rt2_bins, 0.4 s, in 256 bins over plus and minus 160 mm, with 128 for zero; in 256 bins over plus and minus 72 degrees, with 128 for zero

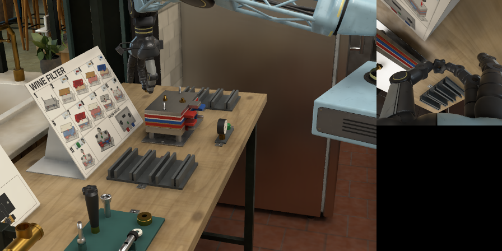R 911 -90 117, 0 0 -100, 87 -50 0, 28, tips 0 -27 175, 30 97 176, 0 25 177, -30 101 174. Camera -209 1205 684, 54 -74 -39, -81 -58 -2

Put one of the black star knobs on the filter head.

0 107 113 171 129 128 186 232 128 128 128 128 126 128 128 128 128 128 126 128
